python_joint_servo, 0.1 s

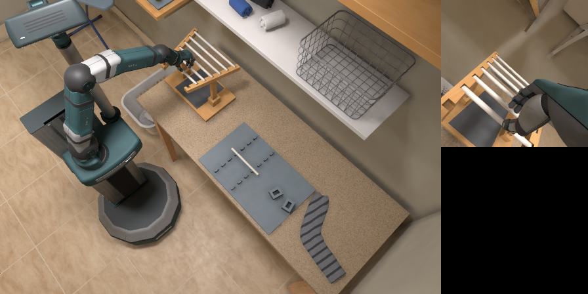R joints -95 18 104 21 4, -5 573 283, -5 -1 -100, -2 100 -1, 25, tips 15 27 125, 22 66 125, 4 67 125. Torso joints 713. Base. Camera 860 77 1531, -32 25 -91, 66 75 -3
arm.servo_j([-1.653, 0.320, 1.808, 0.371, 0.076])
arm.gripper.move(0.025)
arm.move_thumb(0.015, 0.027, 0.125)
arm.move_index(0.022, 0.066, 0.125)
arm.move_middle(0.004, 0.067, 0.125)
torso.move(0.713)
base.move(0.000, 0.000, 0.000)

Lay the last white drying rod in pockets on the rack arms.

base.move(0.010, 0.000, 0.000)
